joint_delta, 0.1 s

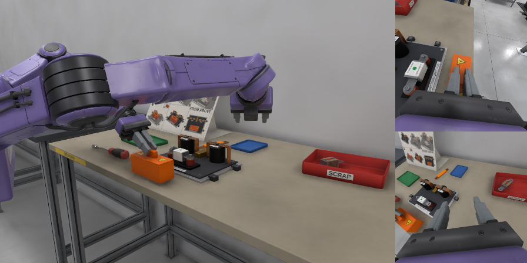R joints 122 48 54 67 -6 -59 137, 696 -270 206, 50 65 -57, 80 -60 0, 58. L joints 124 32 51 114 136 11 -33, 490 -47 91, 24 -77 -59, -95 -30 0, 13. Torso joints 674. Base. Camera 189 -936 381, 45 86 -25, 88 -47 -2

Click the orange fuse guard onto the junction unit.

R500500500501500501499500 L534512524483528563470487
